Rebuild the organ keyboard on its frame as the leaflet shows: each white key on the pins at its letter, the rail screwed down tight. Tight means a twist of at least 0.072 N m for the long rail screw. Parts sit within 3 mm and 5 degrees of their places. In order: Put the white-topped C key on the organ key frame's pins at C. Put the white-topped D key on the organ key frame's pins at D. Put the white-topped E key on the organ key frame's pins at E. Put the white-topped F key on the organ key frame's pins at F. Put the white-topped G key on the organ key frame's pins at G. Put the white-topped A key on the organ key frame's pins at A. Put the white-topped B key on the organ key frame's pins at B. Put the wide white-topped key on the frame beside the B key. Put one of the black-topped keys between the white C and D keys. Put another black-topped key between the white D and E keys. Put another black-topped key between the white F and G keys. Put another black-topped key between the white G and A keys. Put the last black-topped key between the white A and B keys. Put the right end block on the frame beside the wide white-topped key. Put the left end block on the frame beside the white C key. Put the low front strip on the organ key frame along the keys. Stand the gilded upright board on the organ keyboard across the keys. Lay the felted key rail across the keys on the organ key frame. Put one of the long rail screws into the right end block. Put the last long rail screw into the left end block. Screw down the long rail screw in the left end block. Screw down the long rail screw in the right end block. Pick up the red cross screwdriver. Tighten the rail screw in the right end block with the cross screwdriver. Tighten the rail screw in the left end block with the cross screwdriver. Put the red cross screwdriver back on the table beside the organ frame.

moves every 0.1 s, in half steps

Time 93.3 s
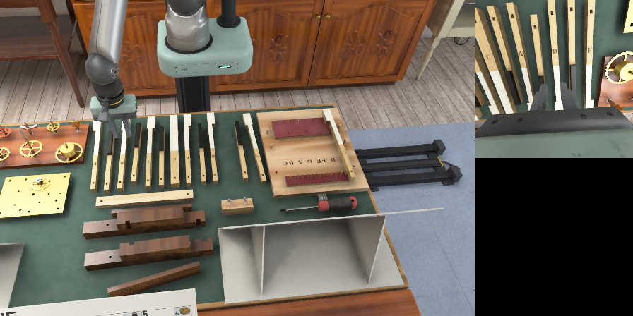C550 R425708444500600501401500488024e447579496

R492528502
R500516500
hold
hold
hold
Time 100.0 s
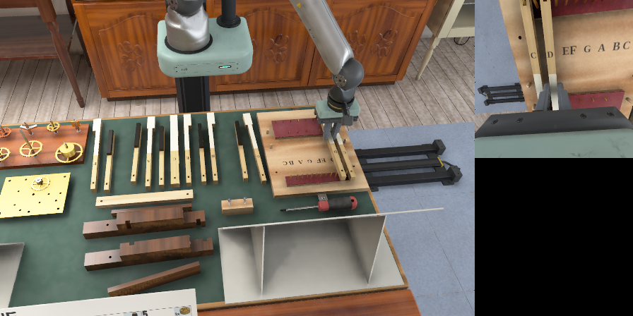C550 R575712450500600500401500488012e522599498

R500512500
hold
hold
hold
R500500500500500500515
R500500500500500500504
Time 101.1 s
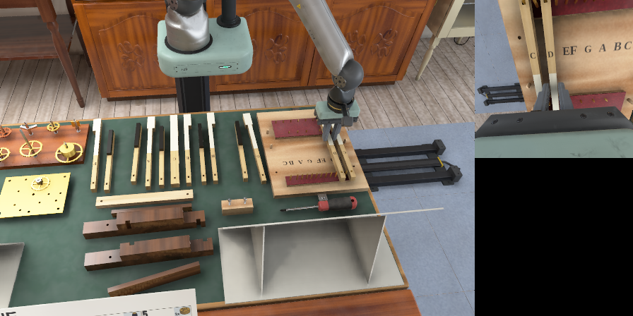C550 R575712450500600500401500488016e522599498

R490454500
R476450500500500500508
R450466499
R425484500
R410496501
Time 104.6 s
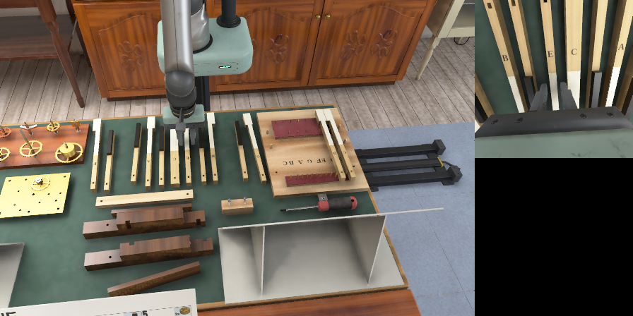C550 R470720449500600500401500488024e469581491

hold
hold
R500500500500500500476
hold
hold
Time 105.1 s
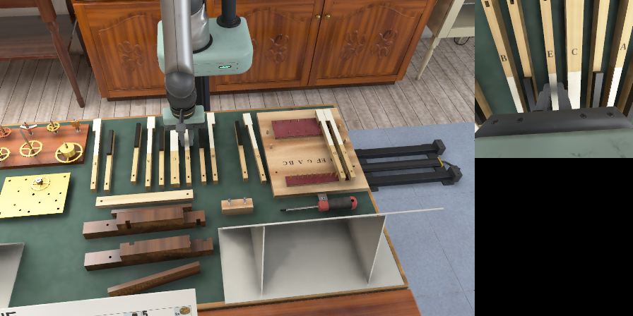C550 R470720449500600500401500488012e469581491

hold
R500492500
R500480500
R502458501
R503434499
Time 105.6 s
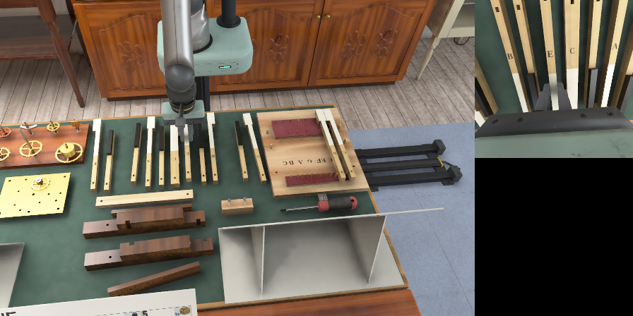C550 R470713450500600500401500488012e469578495

R517428500
R544440499
R572462498
R590484499
R600498498500500500500
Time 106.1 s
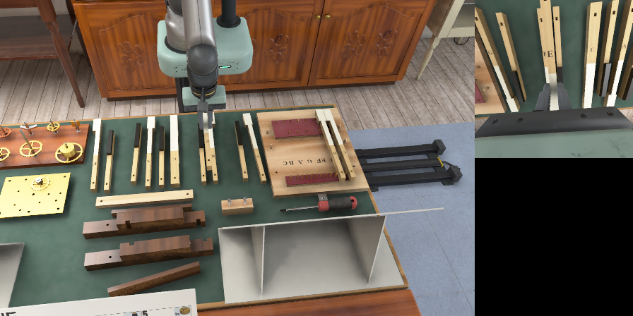C550 R488702450500600500401500488012e475572505

R606502497
R606500497
R605500499
R605500499
R606500497
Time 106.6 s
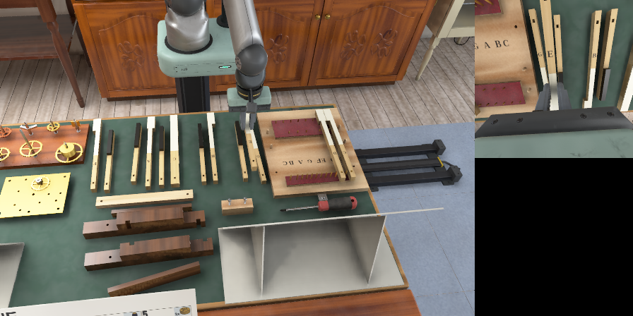C550 R517702449500600500401500488012e488576503

R605502499
R605502499
R605500499
R605500499
R605500499
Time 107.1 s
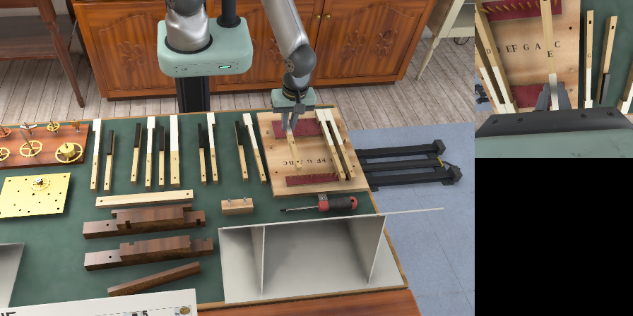C550 R547702450500600500401500489012e502582501

R606500497
R596502498
R580508499
R556514500
R528520498
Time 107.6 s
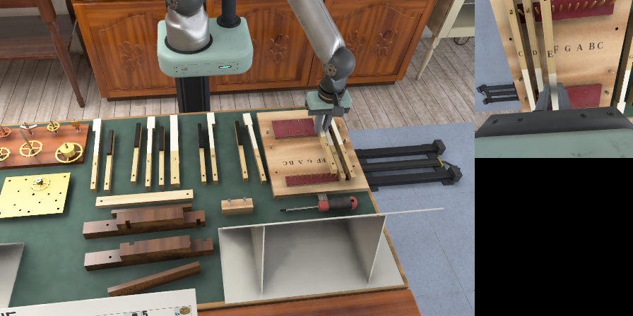C550 R568705450500600500401500488012e515592500

R508518498
hold
hold
R500500500
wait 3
R497504501
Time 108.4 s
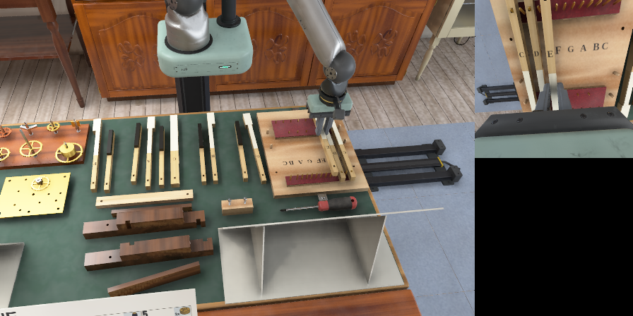C550 R569707450500600500401500488012e516593499

R497508501
R498512499
R500512500
R500510500
R500510500
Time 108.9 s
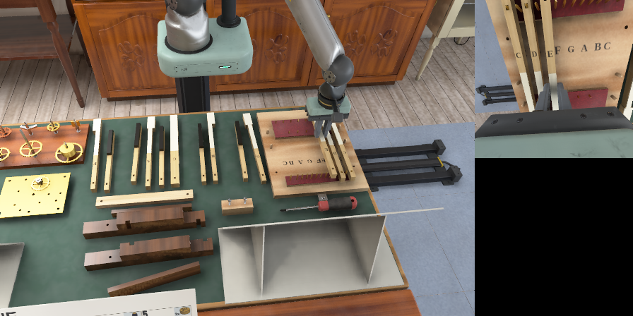C550 R568709450500600500401500488012e517594498

R500510500
R500510500
R500512500
R500512500
R500510500
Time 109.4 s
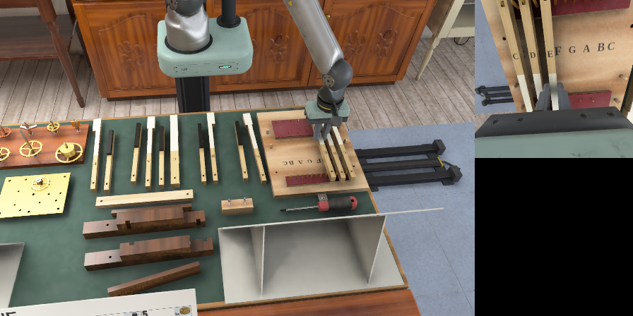C550 R568713450500600500401500488012e518596497

R500508500
hold
hold
R500500500500500500514
R500500500500500500504
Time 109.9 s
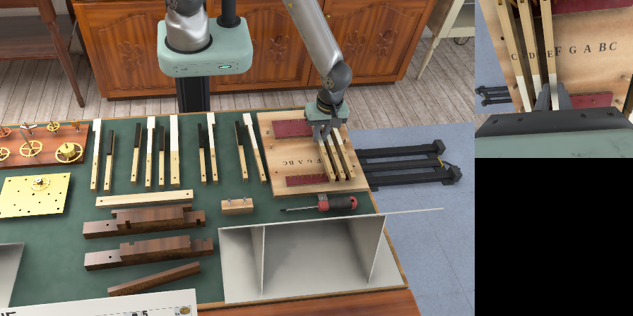C550 R568714450500600500401500488026e518596497

hold
hold
hold
R500490500
R500478500
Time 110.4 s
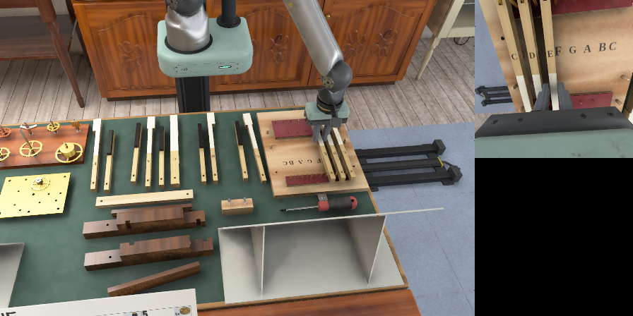C550 R568713450500600500401500488016e518596497

R493460500
R481448499500500500508
R455456498
R425478500
R405494498
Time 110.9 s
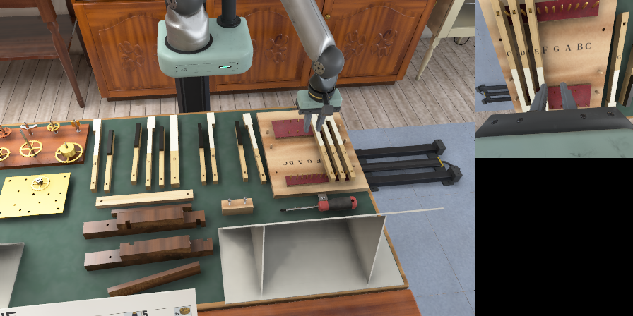C550 R558703449500600500401500488024e510587500

R397500498
R393502497
R393500497500498500500
R393500497
R395500498
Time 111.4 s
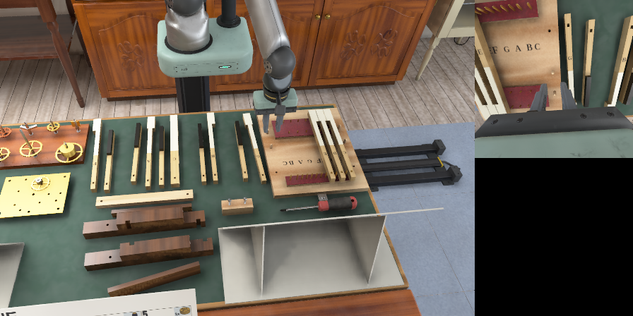C550 R529703448501600500401501487024e495579501

R393500497
R392502499
R392502499502498501500
R395500498
R395500498
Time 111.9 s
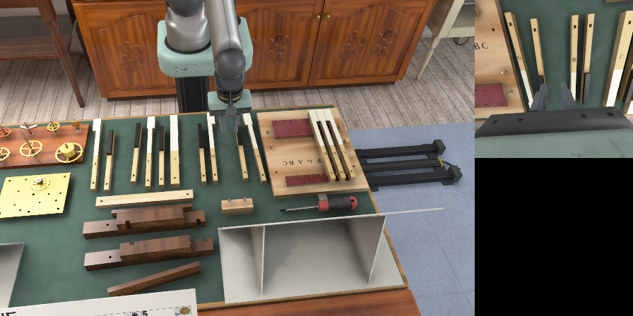C550 R499703447500600500401500487024e480575502

R393500497
R393500497
R393502497499498502500
R393502497
R393500497
